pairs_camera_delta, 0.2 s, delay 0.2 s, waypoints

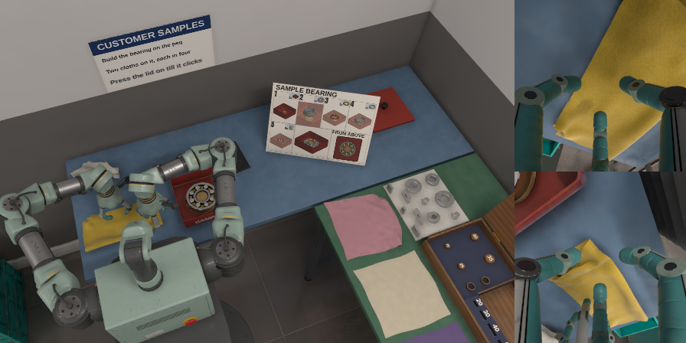R -369 167 1623, 0 55 84, -64 64 -42, 51, tips 0 -33 146, 29 17 147, -29 17 146. L -536 150 1706, -1 54 84, 99 14 -8, 51, tips 0 34 147, 29 -16 147, -29 -17 147. Base. Camera 1560, 1 -54 -84

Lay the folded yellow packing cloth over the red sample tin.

R: position x=+0 y=+0 z=+0 rotation rx=-0.4 ry=-0.5 rz=-0.3 grip=+1 thumb thumb_x=+0 thumb_y=+0 thumb_z=+0 index index_x=+0 index_y=+0 index_z=+0 middle middle_x=+0 middle_y=+0 middle_z=+0 | L: position x=+1 y=+1 z=+3 thumb thumb_x=+0 thumb_y=+0 thumb_z=+0 index index_x=+0 index_y=+0 index_z=+0 middle middle_x=+0 middle_y=+0 middle_z=+0 | base forward=+0 left=+0 turn_left=+0.1
